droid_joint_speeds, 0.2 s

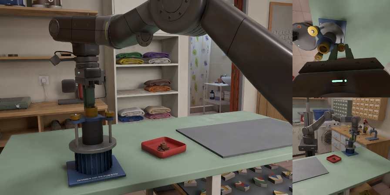R joints -52 62 22 0 97 112, 553 529 174, 0 0 -100, 86 51 0, 23. Torso joints 430. Camera -165 350 318, 99 1 -16, 1 -100 -1

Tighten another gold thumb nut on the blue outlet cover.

[0.00, 0.00, 0.00, 0.00, 0.00, -0.01, 1.00, 0.000]
